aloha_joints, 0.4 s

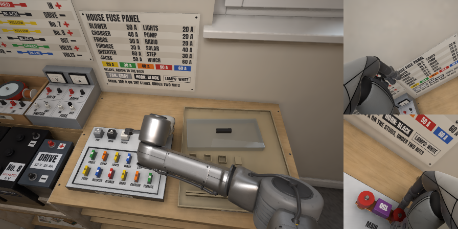R joints 48 33 -69 91 20 -73 86, 695 -122 58, -1 2 -100, 98 -20 -1, 9, tips 16 33 134, 16 70 135, 7 47 73, -11 44 65. L joints 98 41 -49 93 70 -105 66, 688 69 619, 0 0 -100, -100 0 0, 104, tips 9 10 133, 25 -112 135, 7 -113 135, -11 -113 131. Torso joints 835. Base. Camera 257 -187 711, 65 4 -76, 2 -100 -3
[1.711, 0.722, -0.850, 1.631, 1.214, -1.836, 1.147, 1.00, 0.009, 0.010, 0.133, 0.025, -0.112, 0.135, 0.007, -0.113, 0.135, -0.011, -0.113, 0.131, 0.830, 0.584, -1.202, 1.596, 0.343, -1.283, 1.495, 0.08, 0.016, 0.033, 0.134, 0.016, 0.070, 0.135, 0.007, 0.047, 0.073, -0.011, 0.044, 0.065, 0.835, 0.000, 0.000, 0.000]

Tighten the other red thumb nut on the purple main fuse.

[1.713, 0.721, -0.851, 1.628, 1.214, -1.835, 1.146, 1.00, 0.009, 0.010, 0.133, 0.025, -0.112, 0.135, 0.007, -0.113, 0.135, -0.011, -0.113, 0.131, 0.832, 0.433, -1.138, 1.475, 0.305, -1.601, 1.803, 0.07, 0.016, 0.033, 0.133, 0.017, 0.071, 0.135, 0.007, 0.047, 0.074, -0.011, 0.043, 0.065, 0.834, 0.000, 0.000, 0.000]
